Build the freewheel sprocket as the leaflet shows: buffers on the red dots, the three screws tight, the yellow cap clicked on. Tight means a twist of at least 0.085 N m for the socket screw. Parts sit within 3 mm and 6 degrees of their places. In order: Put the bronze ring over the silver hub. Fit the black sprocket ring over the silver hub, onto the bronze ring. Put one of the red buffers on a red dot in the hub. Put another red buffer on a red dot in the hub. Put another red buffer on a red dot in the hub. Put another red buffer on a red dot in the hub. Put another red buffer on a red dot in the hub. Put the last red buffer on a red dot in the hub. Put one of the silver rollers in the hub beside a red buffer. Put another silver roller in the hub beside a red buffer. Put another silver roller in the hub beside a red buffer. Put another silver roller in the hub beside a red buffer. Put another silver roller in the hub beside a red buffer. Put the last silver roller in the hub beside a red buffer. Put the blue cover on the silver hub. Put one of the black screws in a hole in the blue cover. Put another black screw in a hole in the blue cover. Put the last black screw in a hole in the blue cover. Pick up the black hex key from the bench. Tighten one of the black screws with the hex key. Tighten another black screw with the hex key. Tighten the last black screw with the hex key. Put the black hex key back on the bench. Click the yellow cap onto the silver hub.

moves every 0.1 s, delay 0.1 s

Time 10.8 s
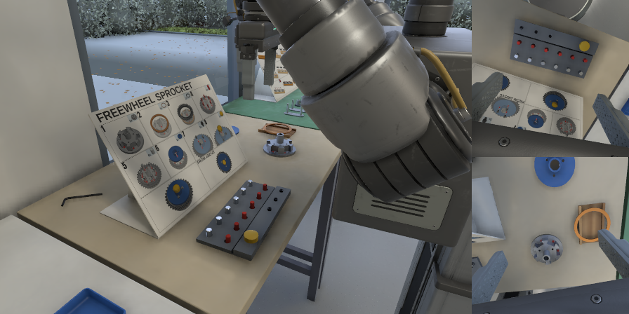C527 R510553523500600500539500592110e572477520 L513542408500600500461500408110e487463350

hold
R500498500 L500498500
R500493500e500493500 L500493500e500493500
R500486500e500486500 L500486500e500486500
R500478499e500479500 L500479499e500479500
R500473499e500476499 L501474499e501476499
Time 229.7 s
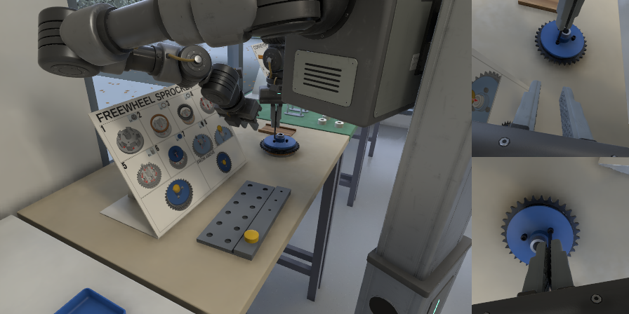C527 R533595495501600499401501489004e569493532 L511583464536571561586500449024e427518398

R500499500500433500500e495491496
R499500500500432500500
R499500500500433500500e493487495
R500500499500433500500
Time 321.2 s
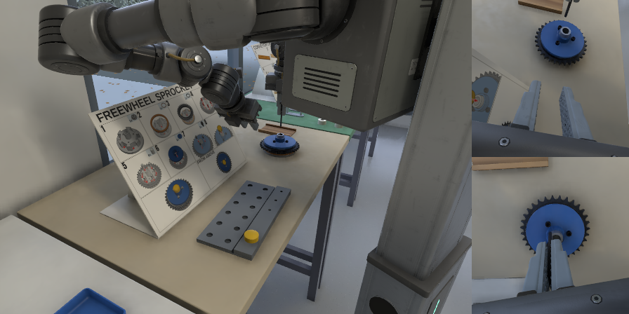C527 R538587504500600500597500477004e578483536 L511583464536571561586500449024e427517399

R499502502500471500500
R500501501500485500500
R500501500
hold
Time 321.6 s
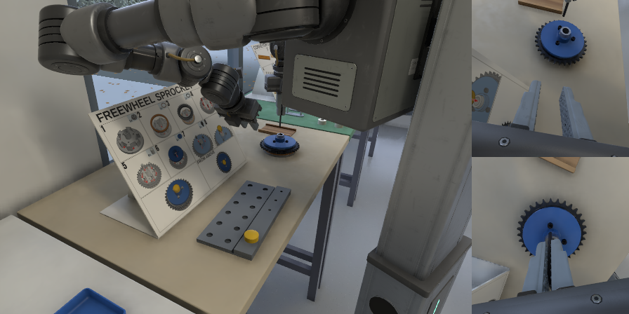C527 R538588504500600500599500512004e577483535 L511583464536571561586500449024e427517399

hold
hold
R500508500
R500516500
R501520500
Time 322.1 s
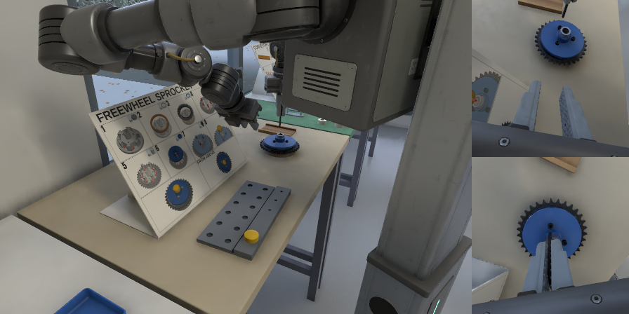C527 R538589504500600500599500512004e577483535 L512583464536571561586500449024e427517399

R500517500
R500512500500499500500
R500508499500500500500
R501506499500503500500
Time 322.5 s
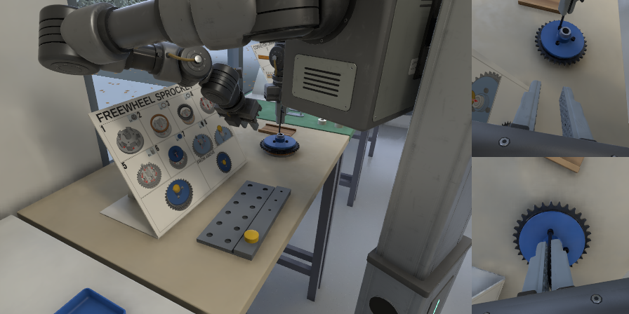C527 R538595504500600499599500512004e576489536 L512583464536571561586500449024e427517399

R501506500500505500500
R500504500499504500500
hold
hold
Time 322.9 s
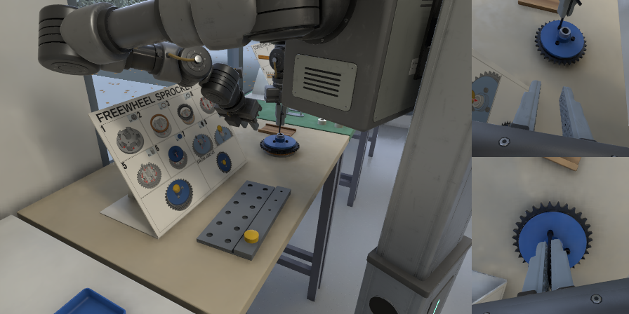C527 R538597504500600499600500508004e576491536 L512583464536571561586500449024e427517399

R500502500500523500500
R500501500500546500500e503505502
R500501500500561500500
R500501500500563500500
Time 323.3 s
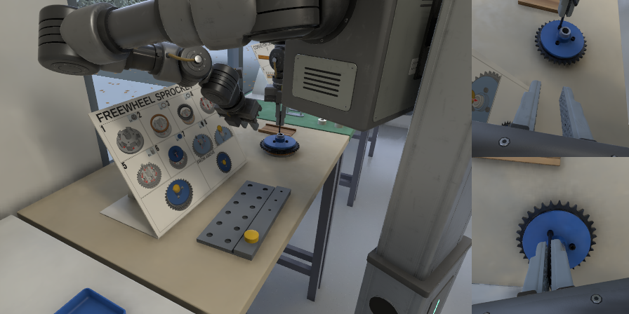C527 R538597504500600499596500471004e577492536 L512583464536571561586500449024e427517399

R500501500500563500500
R500501500500563500500e502507501
R500501500500563500500
R500501500500564500500
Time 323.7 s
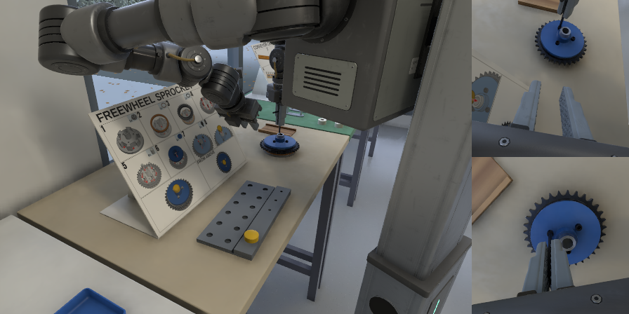C527 R538597504499600500544500410004e578495537 L512583464536571561586500449024e427517399

R500501500500564500500
R501501500500564500500e503507501 Le500500500
R501501500500563500500
R501501500500563500500
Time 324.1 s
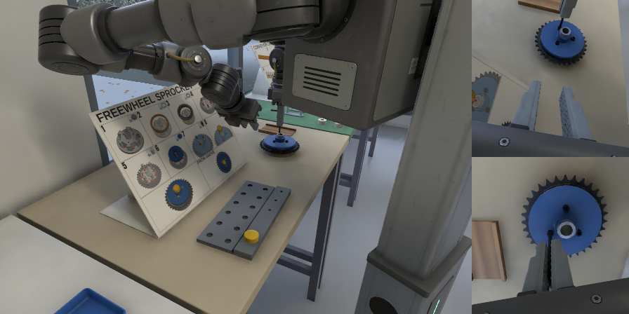C527 R538597504499600501464500407004e579497538 L512583464536571561586500449024e427517399

R500501500500563500500
R501501500500563500500
R501501500500564500500e500505500
R501501500500564500500
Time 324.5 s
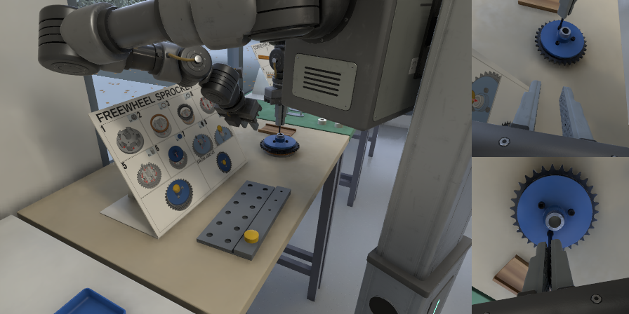C527 R538597504500600501407500463004e580501538 L512583464536571561586500449024e427517399

R501501500500563499500
R501501500499562499500e500500500
R501501500499563500500e499495500
R501501500500563500500
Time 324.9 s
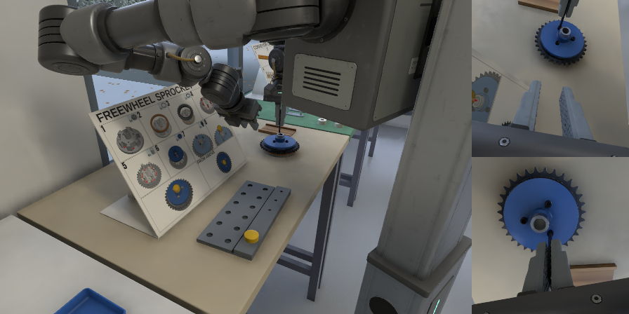C527 R538597504501600500410501543004e580502538 L511583464536571561586500449024e427517399

R501501500500563500500
R501501500500563499500
R500501500499563500500e500498500
R500501500500563500500
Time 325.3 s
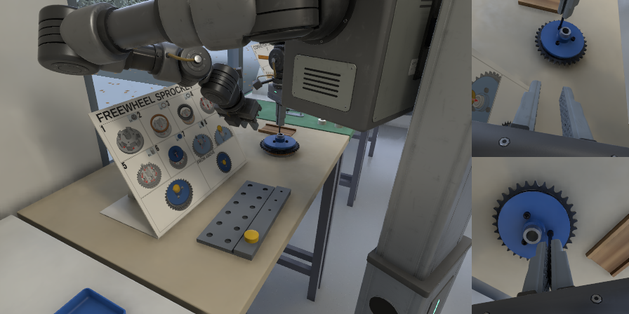C527 R538597504501600500461500592004e581503538 L511583464536571561586500449024e427517399

R500501499500563500500e500499500
R500501499500559499500
R500501500499540500500
R501501500499518500500
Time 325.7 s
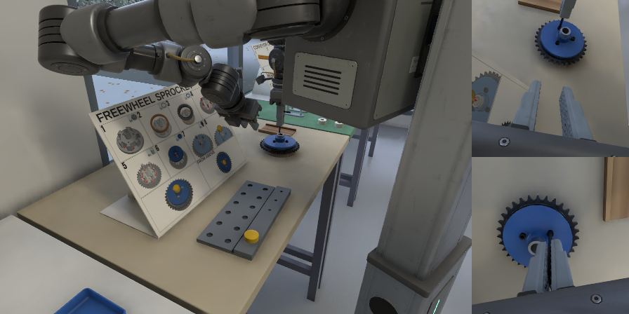C527 R538597504501600500548500588004e581502538 L511583464536571561586500449024e427517399

hold
hold
hold
R500497500500493500500
R500494500500483500500
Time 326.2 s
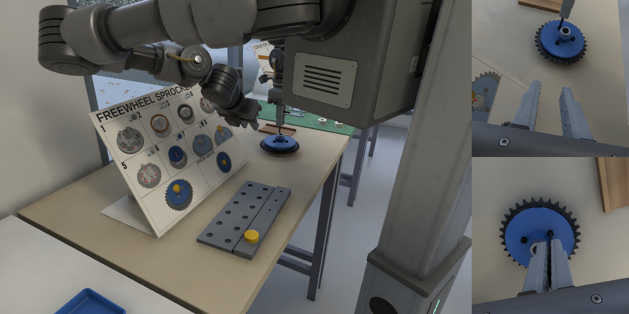C527 R538597504500600499555501584004e582503539 L512583464536571561586500449024e427517399

R500494500500464500500e496489499
R501497500500447500500e495488498
R500499500500436500500
R500499500500433500500
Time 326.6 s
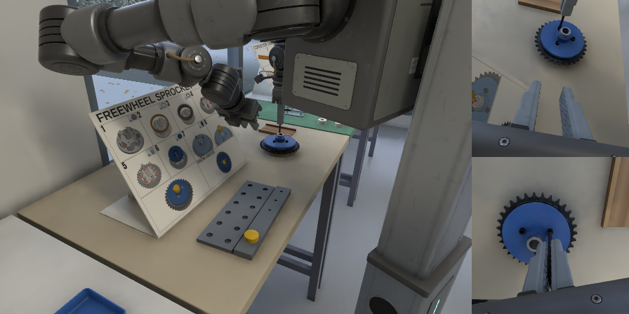C527 R538596504500600499517501599004e581500538 L512583464536571561586500449024e427517399

R499499500500433500500
R500500500500433500500e495492498
R500500500500433500500
R500500500500433500500e495489498
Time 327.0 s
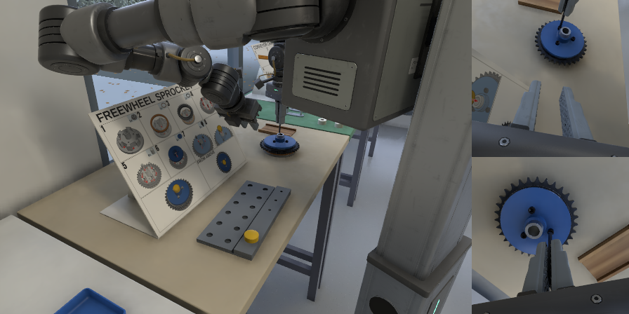C527 R538595504501600500435501576004e579497538 L512583464536571561586500449024e427517399

R500499500500433501500
R500500500500433501500
R500500500500433501500e497491498
R500500500500433500500
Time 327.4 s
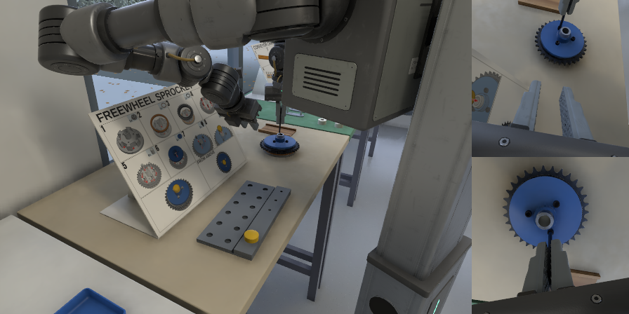C527 R538595504500600500400500498004e578494537 L511583464536571561586500449024e427517399

R500499500500433500500
R500500499500433500500
R500500500500433500500e497492498
R500500500500432500500
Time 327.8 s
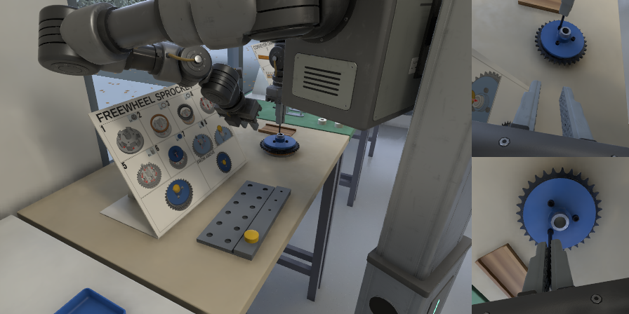C527 R538595504500600501437500422004e576491536 L511583464536571561586500449024e427517399

R500499500500432500500
R500499499500433501500
R500500499500434500500e503502502
R500500500500434500500
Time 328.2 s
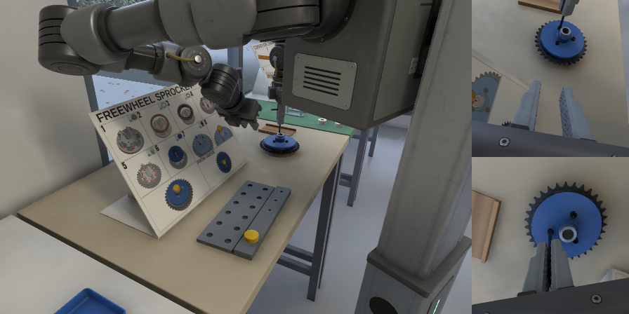C527 R538595504499600501521501402004e575488535 L511583464536571561586500449024e427517399

R501500500500433500500
R501500501500433500500e502498501
R500500500500432500500
R500500499500437500500
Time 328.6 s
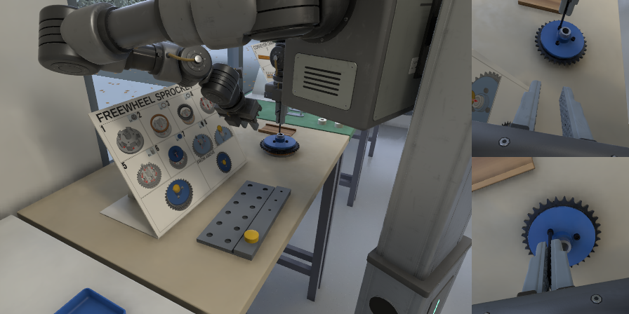C527 R538595504499600500583501444004e576489536 L512583464536571561586500449024e427517399

R500499499500457500500
hold
hold
hold
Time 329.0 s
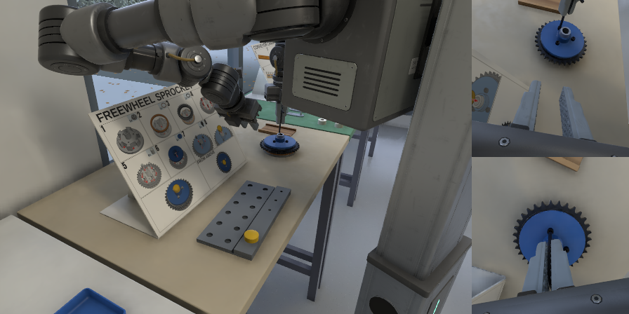C527 R538595504499600499599501512004e575488535 L511583464536571561586500449024e427517399

R500502501
R500504500
R500505500500503500500
R500504500500509500500
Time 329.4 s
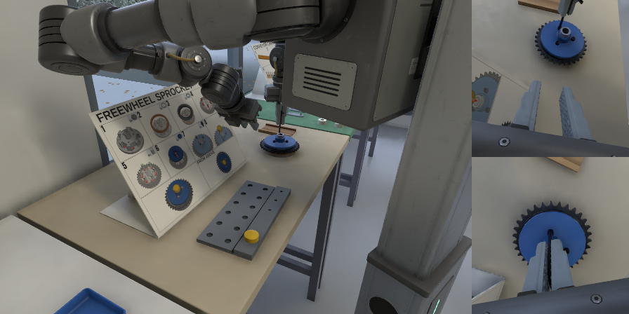C527 R538596504499600499599501512004e575488535 L512583464536571561586500449024e427517399

R500503500500527500500
R500501500500547500500
R500501500500560500500
R500501500500563500500
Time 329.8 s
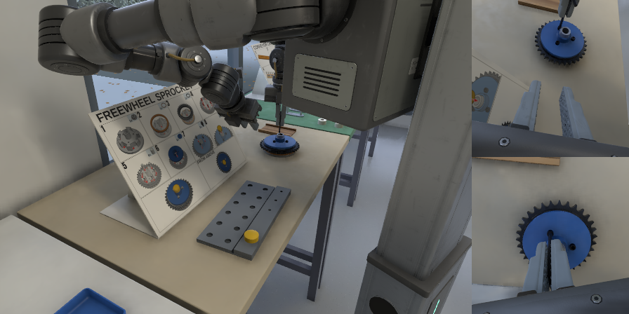C527 R538597504499600500596501470004e576491536 L512583464536571561586500449024e427517399

R500501500500563500500
R500501500500563500500
R500501500500563500500e503506502
R500501500500563500500
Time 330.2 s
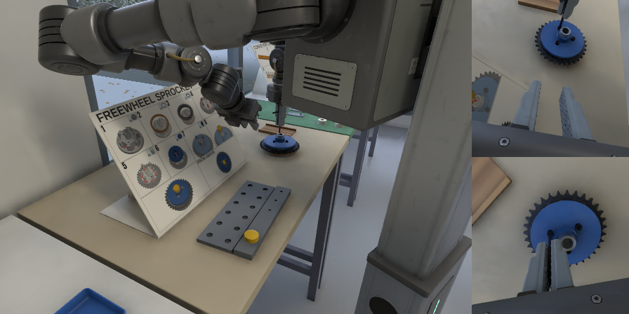C527 R538597504499600500543500410004e578495537 L512583464536571561586500449024e427517399

R500501500500564500500
R500501500500563500500
R500501500500564500500
R501501500500563500500e501507501
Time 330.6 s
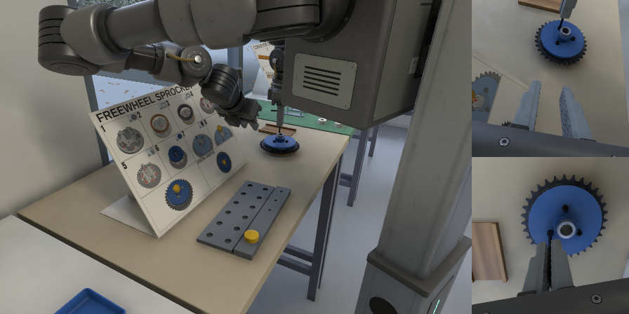C527 R538597504500600501472501404004e579497537 L511583464536571561586500449024e427517399

R501501500500563500500
R501501500500563500500
R501501500500563500500
R501501500500563500500e501508500
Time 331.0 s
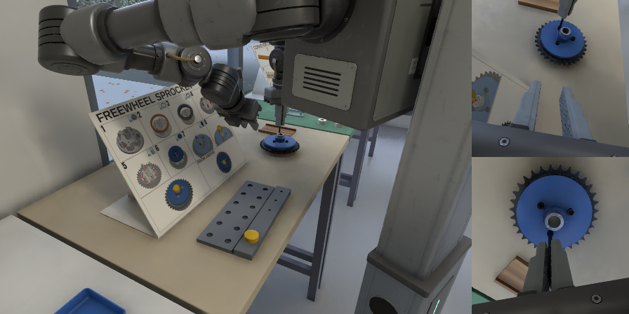C527 R538597504500600501406500465004e580500538 L511583464536571561586500449024e427517399

R501501500500563500500
R500501500500563499500e499499500
R500501500500564499500e496494499
R500501500500564500500
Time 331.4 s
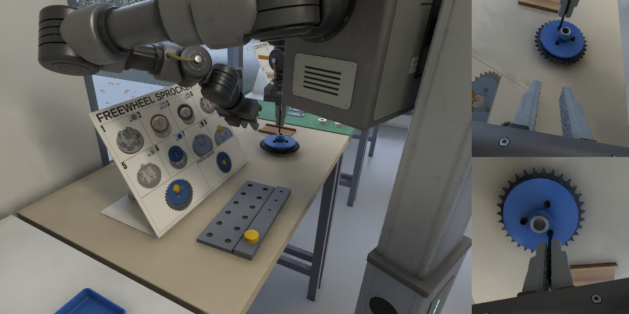C527 R538597504500600501407500536004e580503538 L512583464536571561586500449024e427517399

R501501500500563500500
R501501500500563500500e503506501
R501501500499563500500e500497500
R501501500500563500500
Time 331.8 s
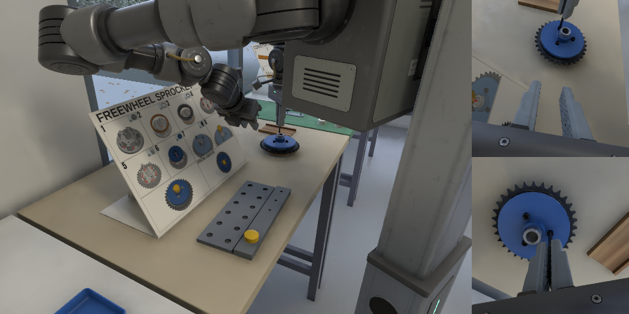C527 R538597504501600500474500597004e580503538 L512583464536571561586500449024e427517400

R500501499500563500500e500500500
R500501500500559500500
R500501500500540500500
hold
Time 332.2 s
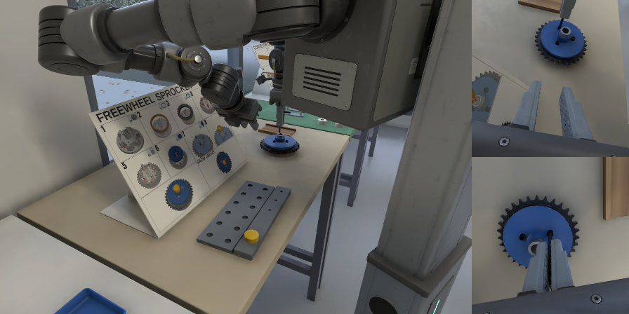C527 R538597504500600500543500590004e581502538 L511583464536571561586500449024e427517399

R500501500500504500500
hold
hold
R500497500500492500500
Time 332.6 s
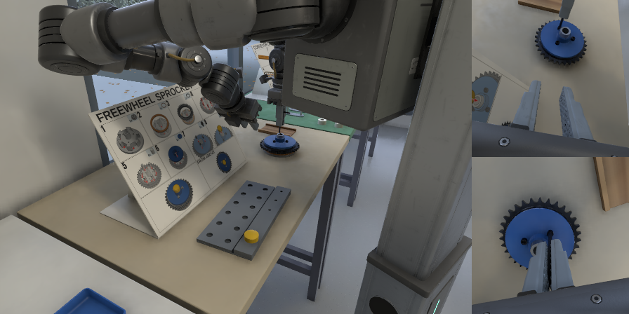C527 R538597504500600499558500582004e581503538 L512583464536571561586500449024e427517399

R500494500500483500500
R500494500500464500500
R500497500500447500500e496490498
R500499499500436500500
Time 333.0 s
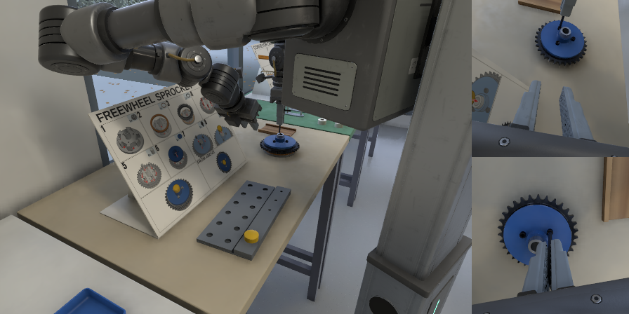C527 R538596504500600499531500595004e581501538 L512583464536571561586500449024e427517399

R500499500500433500500
R500500500500432500500e495491498
R500500501500433500500
R500500500500432500500
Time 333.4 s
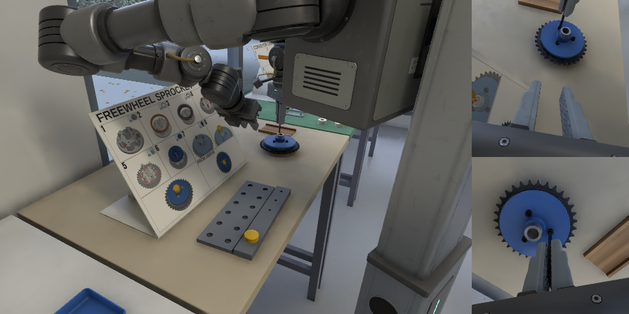C527 R538596504501600500446501584004e579498538 L511583464536571561586500449024e427517399

R500499500500433500500
R500500500500433500500e496491498
R500500500500434500500
R500500500500433500500
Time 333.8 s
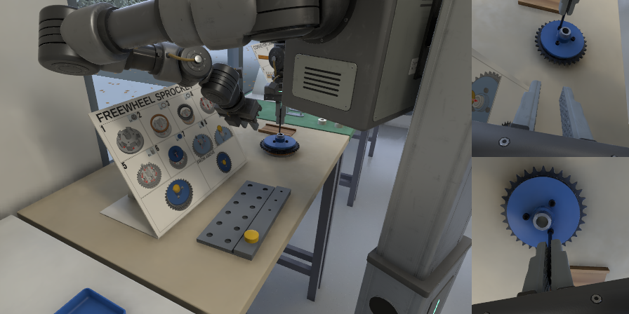C527 R538596504501600500401501512004e578495537 L512583464536571561586500449024e427517399

R500499500500432500500e496489498
R500500500500433501500
R500499500500433501500
R500500499500433500500
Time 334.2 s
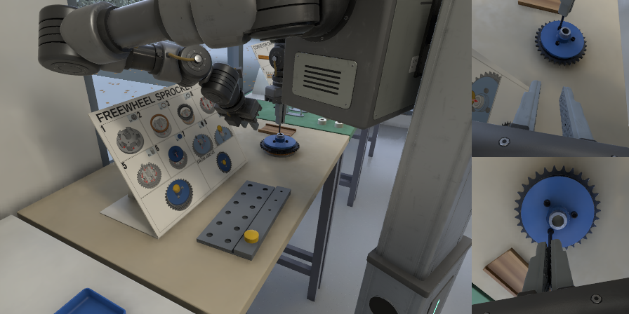C527 R538596504500600501427500431004e576491536 L512583464536571561586500449024e427517399

R500499500500433500500e495491496
R500500500500432500500
R500500500500433500500e502497501
R500500499500433500500
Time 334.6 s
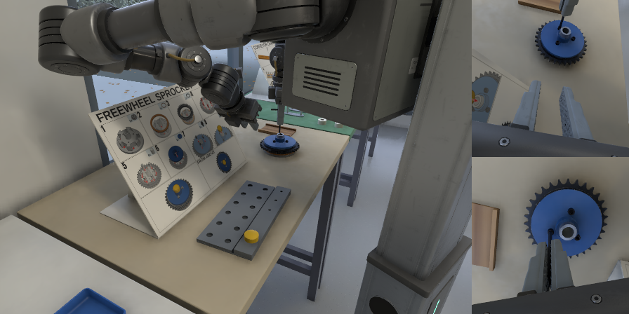C527 R538596504499600501507501400004e575489535 L511583464536571561586500449024e427517399

R501500499500433500500
R500500500500433500500
R500500500500433500500e503504502
R500500500500433500500
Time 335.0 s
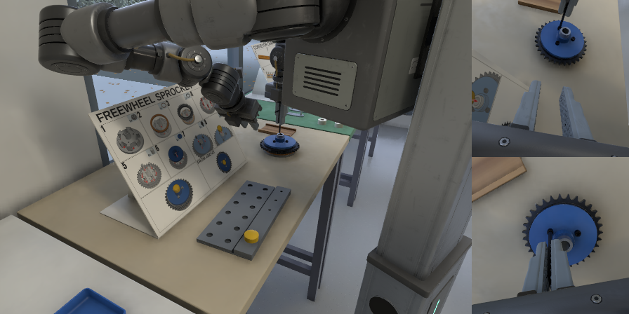C527 R538596504499600500581501442004e575488535 L512583464536571561586500449024e427517399

R501500500500437500500
R501499500500457500500
R500499500500480500500
hold
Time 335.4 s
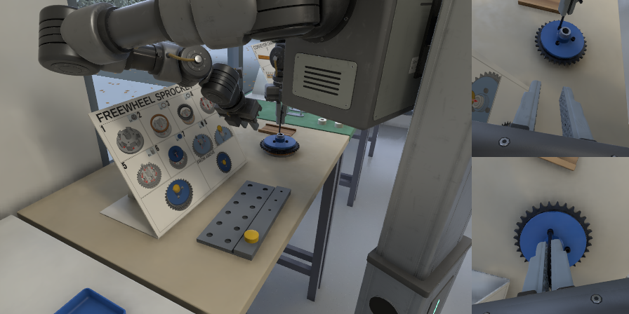C527 R538596504499600499600501505004e576488536 L512583464536571561586500449024e427517399

R500500500
hold
R501501500
R500503500
R500504500500502500500
